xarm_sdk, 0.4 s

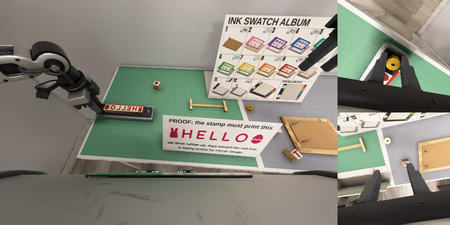R 355 -372 241, 0 0 -100, -3 -100 0, 47. L 359 283 45, 0 0 -100, 96 29 0, 25. Base. Head 0 59. Camera 108 0 420, 52 0 -86, 0 -100 0
right.set_servo_cartesian([354.7, -371.9, 240.9, -179.8, 0.1, -1.5])
right.set_gripper_position(366)
left.set_servo_cartesian([358.8, 282.9, 45.4, 179.9, -0.1, 107.1])
left.set_gripper_position(191)
base.move(0.0, 0.0, 0.0)
head.move(0.1, 58.9)

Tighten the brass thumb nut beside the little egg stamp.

right.set_servo_cartesian([354.6, -372.1, 240.9, -179.8, 0.1, -1.5])
left.set_servo_cartesian([359.9, 283.1, 45.3, 180.0, -0.1, 80.1])
left.set_gripper_position(160)
base.move(-0.2, 0.0, 0.0)
